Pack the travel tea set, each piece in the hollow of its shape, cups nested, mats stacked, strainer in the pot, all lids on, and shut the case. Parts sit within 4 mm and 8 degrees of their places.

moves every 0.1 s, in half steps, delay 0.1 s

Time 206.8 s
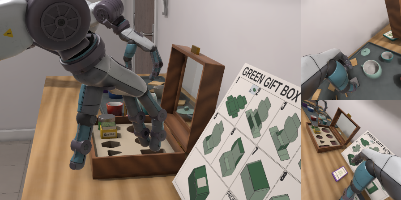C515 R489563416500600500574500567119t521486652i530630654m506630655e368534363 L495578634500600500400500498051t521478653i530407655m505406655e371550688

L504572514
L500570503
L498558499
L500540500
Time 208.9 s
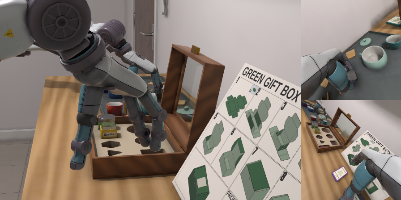C515 R489563416500600500574500567119t521486652i530630654m506630655e368535363 L496598638500600500400500498039t522472653i529413654m506413654e368557689

hold
L500480500
L500456500e503480503
L500432500
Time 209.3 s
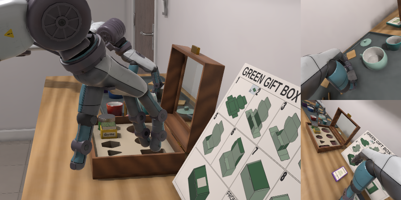C515 R489563416500600500574500567119t521486652i530630654m506630655e368535363 L496595638500600500400500498039t522472653i529413654m506413654e368557689

L498418499
L498418490
L496434475
L493456454500498500500e521480492
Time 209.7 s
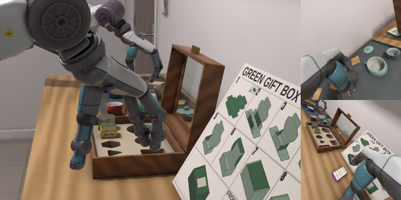C515 R489563416500600500574500567119t521486652i530630654m506630655e368535363 L496578637500600500400500498039t522472653i529413654m506413654e370551689

L492474437500496500500
L486490422
L485498415499496502500
L486500410e537500479
